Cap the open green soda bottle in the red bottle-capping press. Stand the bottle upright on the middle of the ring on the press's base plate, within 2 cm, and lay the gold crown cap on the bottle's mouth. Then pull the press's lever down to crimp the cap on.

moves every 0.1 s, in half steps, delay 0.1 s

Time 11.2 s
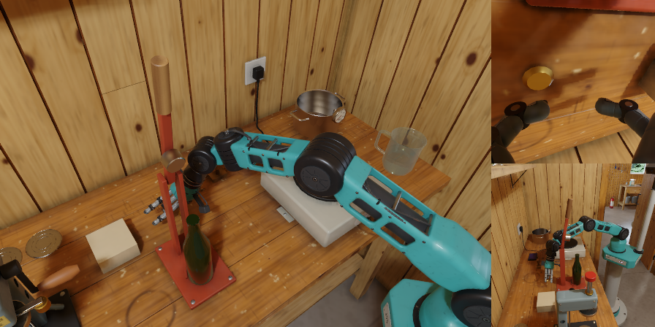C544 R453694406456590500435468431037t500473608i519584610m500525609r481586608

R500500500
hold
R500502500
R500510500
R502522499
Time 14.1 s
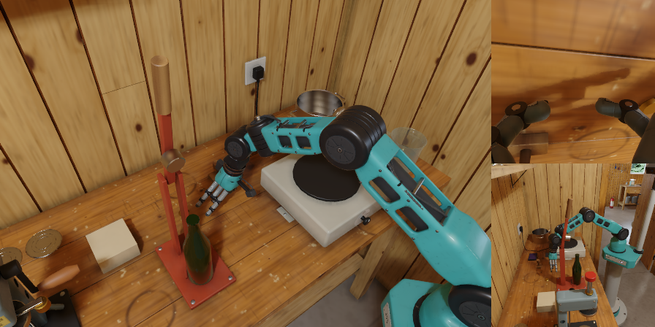C544 R488697421478597503436488424037t500473608i519584610m500525609r481586608

R505502506507494484500
hold
R498500501
hold
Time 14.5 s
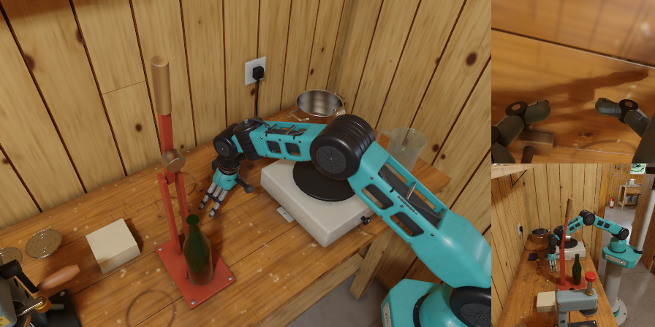C544 R489698422490599507439499421036t500474608i519584610m500525609r481586608

hold
R490496501507508502500
R479494502512514505500
R469490503519520507500
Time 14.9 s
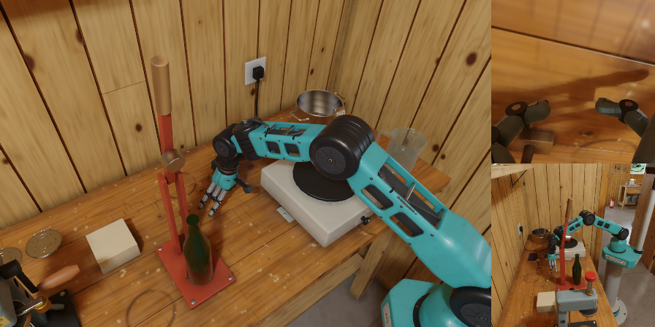C544 R488697422489599509437501422036t500474608i519584610m500525609r481586608

R464490507522524508500
R460488505523524509500
R461490507523524509500
R464492504523522509500
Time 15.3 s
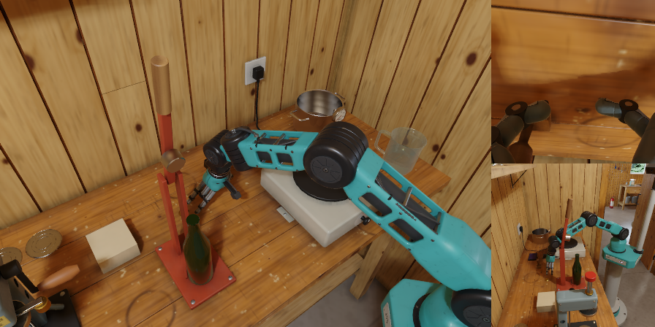C544 R480695424486595528424508435036t500474608i519584610m500525609r481586608

R469496503521520509500
R477504504514514507500
R487514503507508502500
R494520502
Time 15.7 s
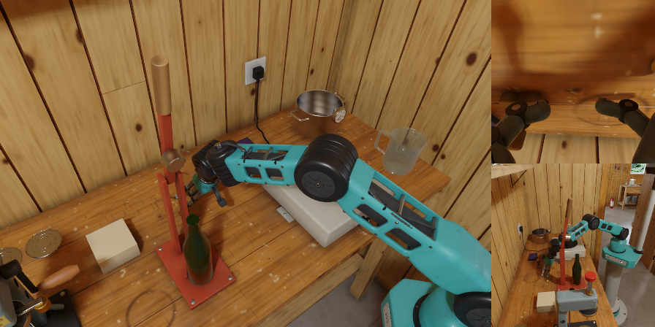C544 R474695425486590540416511446036t500474608i519584610m500525609r481586608

R500522500
R504514502
R511506504i500501499
R518504506i500501499
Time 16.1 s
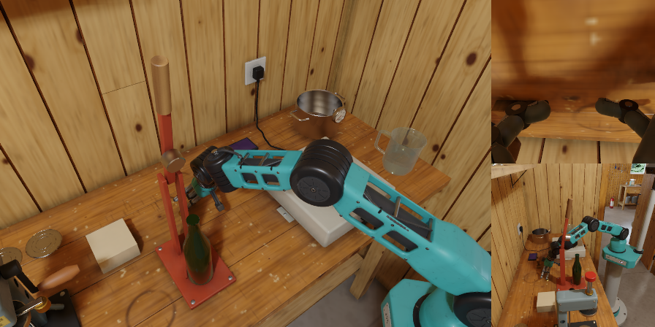C544 R474698425486590541416511447036t500474608i519586609m500525609r481586608

R524502506i500502498
R526502506i500501499
R524502506
R515502506i500501499
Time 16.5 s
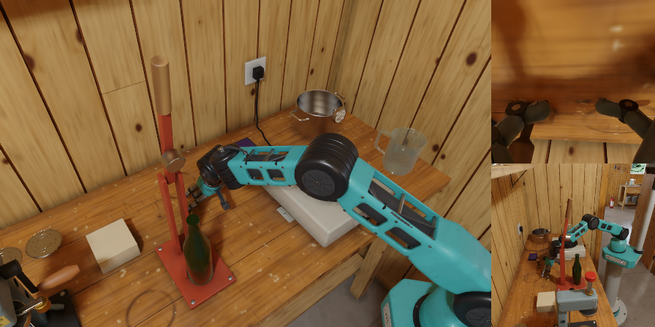C544 R478698426486590541416511447036t500474608i519587607m500525609r481586608

hold
hold
Ri500500499
R504500502
R518500509499496498500
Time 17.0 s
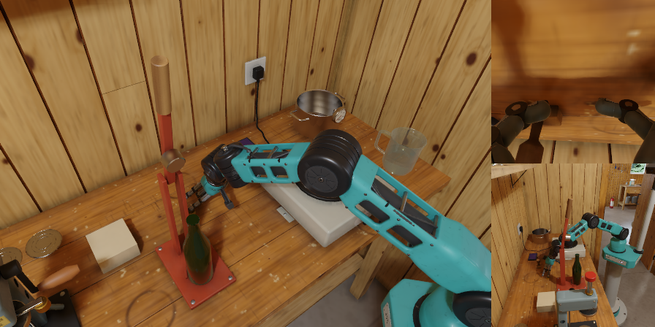C544 R480698427486590541416511447036t500474608i519588606m500525609r481586608

R534500518496490495500i500499500
R543502524495488494500i500499500
R549502524493488495500i500499500
R552502527493486495500i500499500
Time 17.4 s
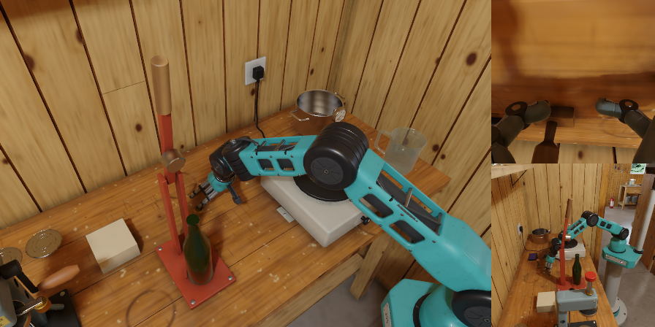C544 R486698430486591538419511442036t500474608i519587608m500525609r481586608

R550502528494484492500
R549502527494486492500i500500498
R546502524495486494500i500501498
R537496519496490495500i500501497
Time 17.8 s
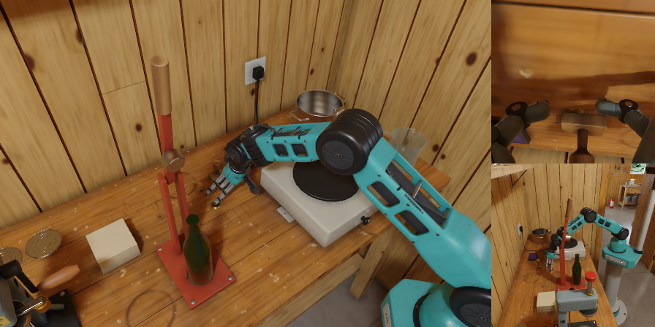C544 R498698436486594531427511433036t500474608i519586609m500525609r481586608

R523490512496492495500i500502496
R507482499496492495500i500503496
R490480485495490497500
R472490464489482496500i500503497
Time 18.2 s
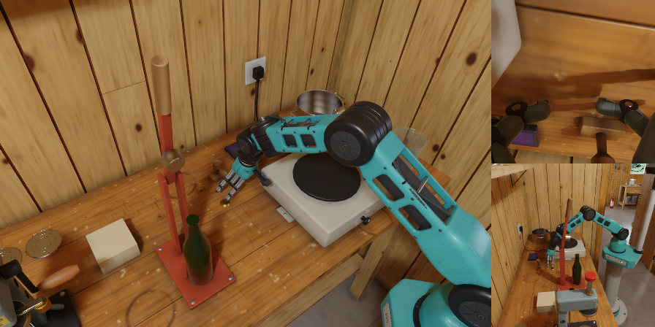C544 R502696438487595527431511428036t500474608i519585610m500525609r481586608

R460504447485474494500
R456512438482470494500
R455512441482472494500
R463512450484476493500
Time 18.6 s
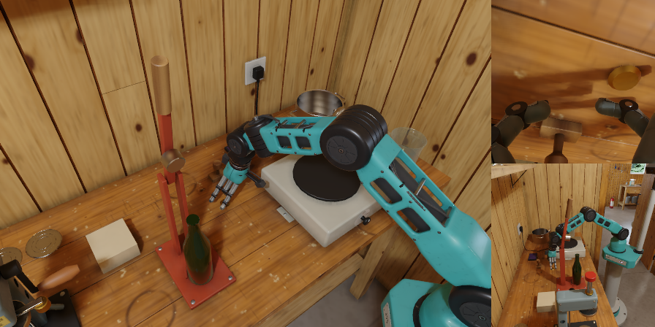C544 R493697426487598514446505416036t500474608i519585610m500525609r481586608

R471508459488480495500
R485504479493488498500
hold
hold
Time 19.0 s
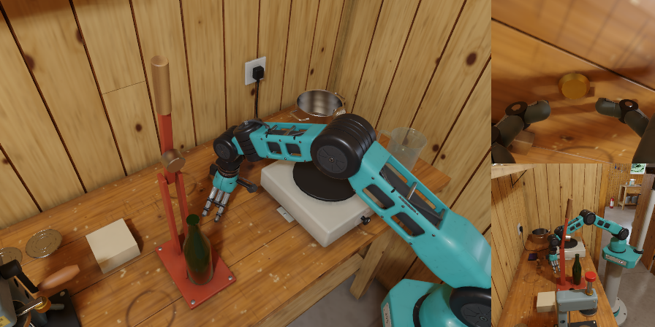C544 R488698419489599505457500410036t500474608i519585610m500525609r481586608

hold
R497512500t500501500i500501499m500498500
R496522501t500503499m500494498r500498502
R497528500t500501500m500499500r500499500
R500522500t500504499i500501499m500495498r500498502
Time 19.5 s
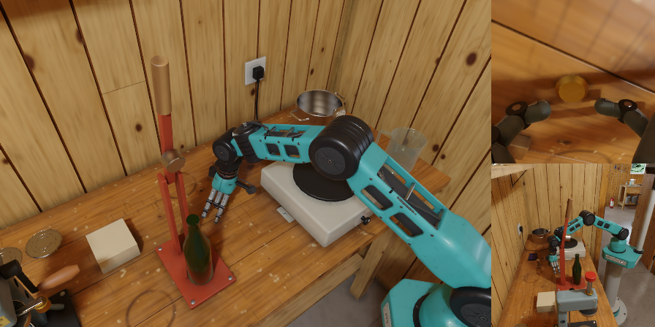C544 R488700419489599505457500410034t500474608i519584611m500523609r481586608

R500514500t500500501i500503497m500502501r500500499
Ri500502498r500503497
Rt500499500i500502498r500503497
Ri500502498
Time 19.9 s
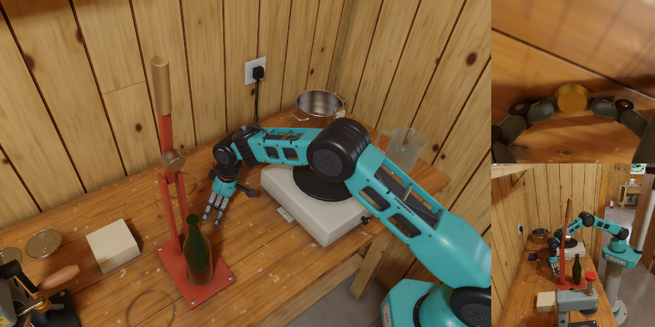C544 R488703419489599505457499410032t500476608i519584610m500523609r481584611

Rt500501500m500498500r500502498
Rt500505500m500495500
hold
Rm500495500
Rt500503500m500495500
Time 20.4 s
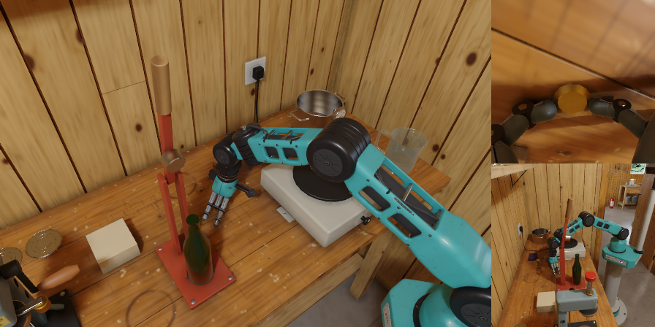C544 R488703419489599504457499410025t500479608i519584610m500519609r481583611

Rt500498500m500499500
Rt500500499i500500499m500496498r500501499
Ri500498502m500495498r500499501
Rt500502499i500496503m500495498r500498502
R500502500t500503499i500496503r500498502
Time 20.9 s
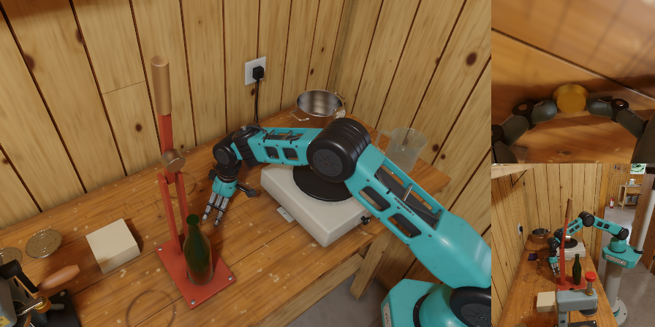C544 R488703419489599504457499410024t500478607i519584610m500517609r481582612

Ri500495504r500498502
hold
Ri500495504r500498501
R500508500
R500512500
R500516500r500496503
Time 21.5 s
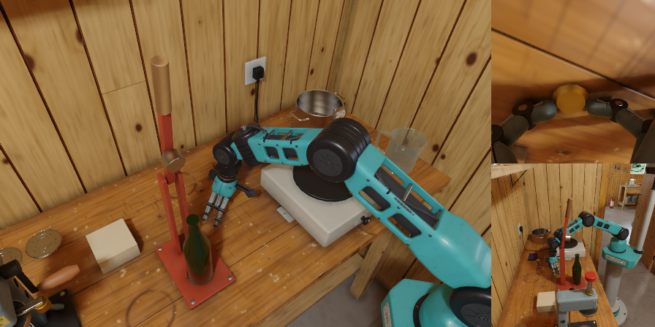C544 R488703419489599504457499410024t500479607i519584611m500517609r481579614

R500520500r500494504
R503520497
R506520495m500494499r500496503
R506520492
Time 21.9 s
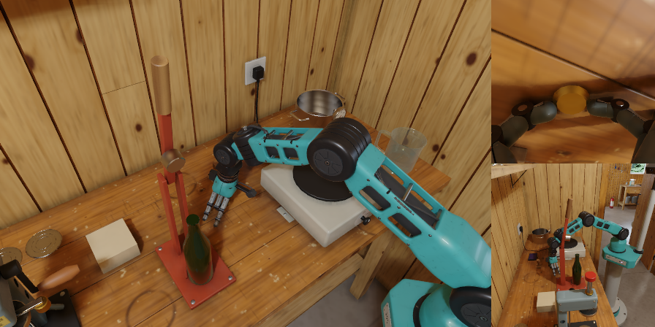C544 R488703419488599504457499410024t500479606i519584610m500518608r481579614

R509520489
R511520488r500497502
R511518488
R509516489
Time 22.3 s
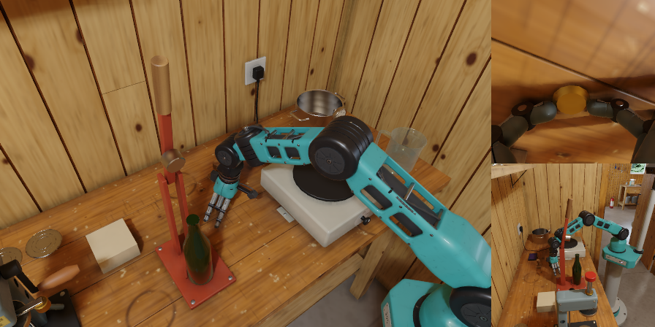C544 R489703418488599504457498410024t500479606i519584610m500518608r481579615

R508512491
R508508491
R508506491
R505502493
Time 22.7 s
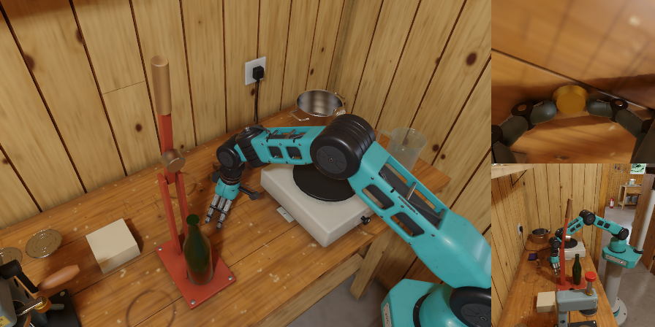C544 R490703417488599504457498410024t500478607i519584611m500517609r481578615

R503498495
R503494497i500495504r500497502
R502490499
R500490500i500495504m500496498
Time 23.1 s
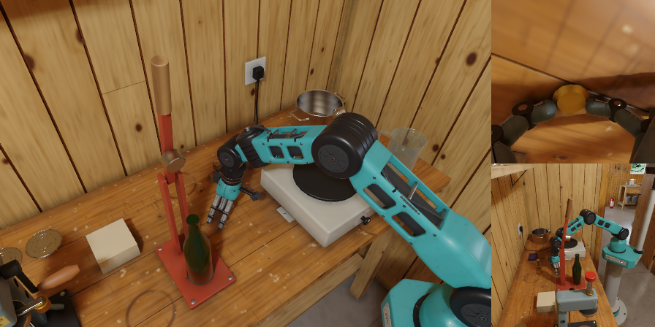C544 R491702416489599504457499410023t500479608i519581613m500516609r481576616

hold
hold
Rt500504499i500501499r500499501
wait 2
R500504500t500502499i500501499m500498499r500499500
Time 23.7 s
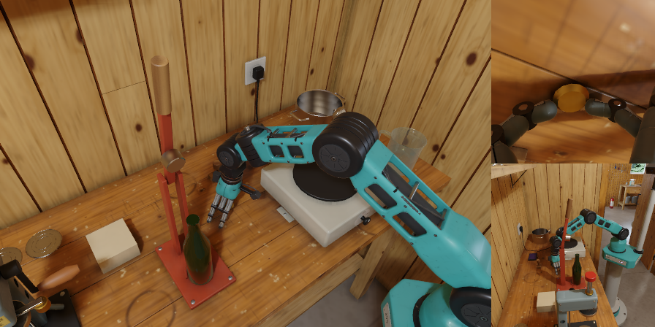C544 R491701416489599505457500410022t500479608i519577616m500516609r481575618

R500508500t500499500i500501500m500499500r500500499
R500508500m500501500r500501499
Rt500498500
Rt500498500m500502500
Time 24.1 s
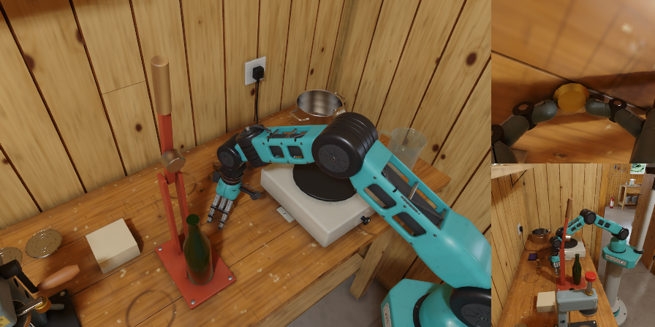C544 R491702416489599504457499410023t500479608i519578615m500517609r481575617

Rt500497500m500502500
Rt500495500m500504500
Rt500497500m500504500
hold
Ri500498502
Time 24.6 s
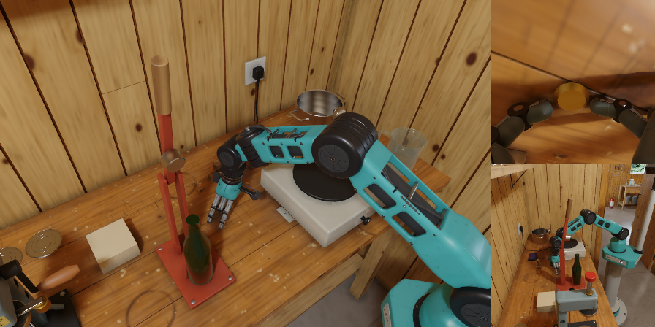C544 R491702416489599504457499410032t500475608i519579615m500521609r481575617

Ri500497502
hold
Ri500496503
R500504500t500503500i500507494m500498500r500511492
R498508501t500506500i500508493m500495500
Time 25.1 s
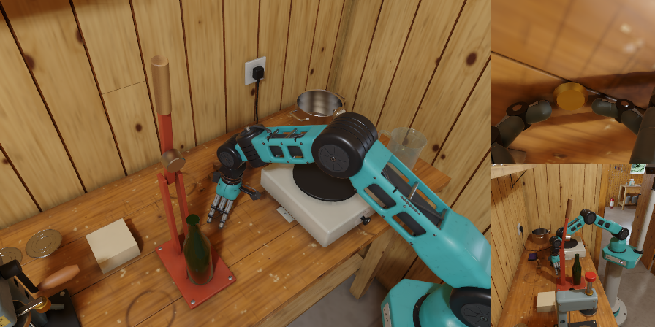C544 R491702416489599504457499410032t500475608i519579615m500522609r481577616

R497510503
Rm500495500
Rt500503500m500495500
R500502500t500498500m500499500
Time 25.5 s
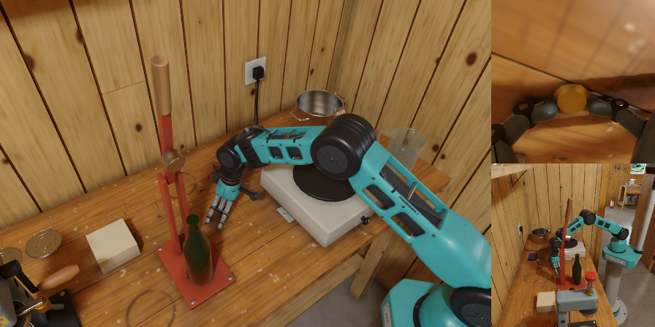C544 R490703416489599504457499410024t500479608i519583611m500518610r481585610

R500504500t500500499i500501499m500495498r500499500
R500508500i500499501r500497502
R500512500t500503499i500497502m500495498r500496503
R500516500i500496503r500498502
R502520499r500499500
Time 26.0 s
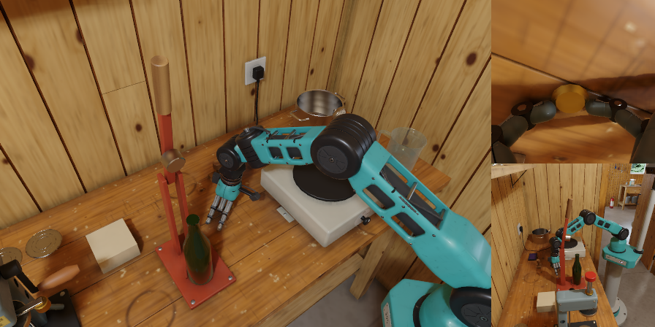C544 R490703416489599504457499410024t500478607i519584611m500517609r481580614

R503520497i500495504
R505520493
R508520491
R509520489
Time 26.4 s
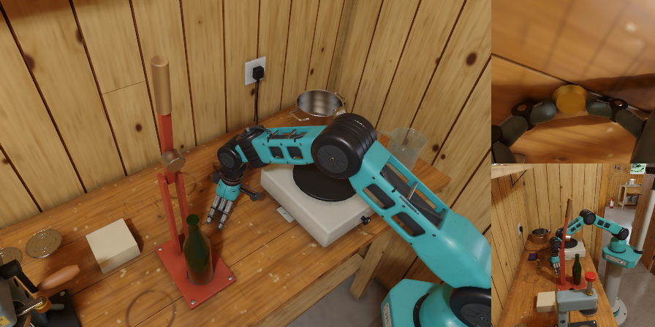C544 R490703416488599504457498410024t500478607i519583611m500517609r481579615

R509520489
R509520489
R511516488
R511512488
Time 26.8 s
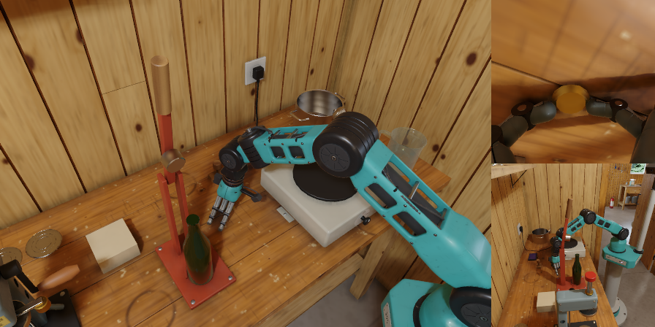C544 R491703415488599504456498410024t500478607i519583611m500517609r481578615

R508510491
R506506492
R506502492
R503500495r500501499
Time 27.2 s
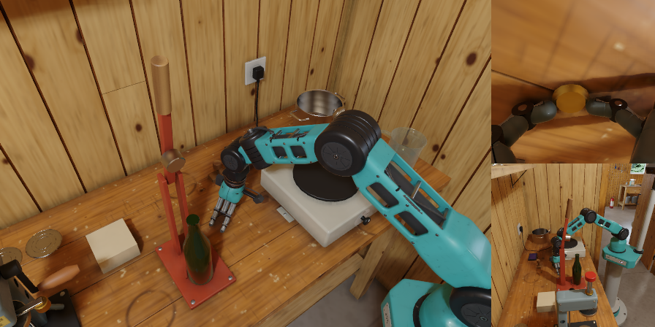C544 R493703414488599503456498410024t500479607i519582612m500517609r481577616

R503494497m500495498
R502492499t500503499m500495498
R500492500t500503499
Rm500497499
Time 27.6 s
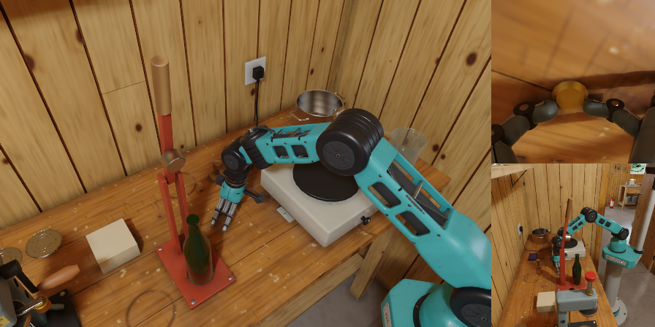C544 R493702413489599504457499410017t500481607i519578616m500512608r481575618

Rt500502500m500498500r500504497
R500500500500500500500t500502500m500498500
Rt500503500m500498500
Rm500498500
Rt500503500m500497500
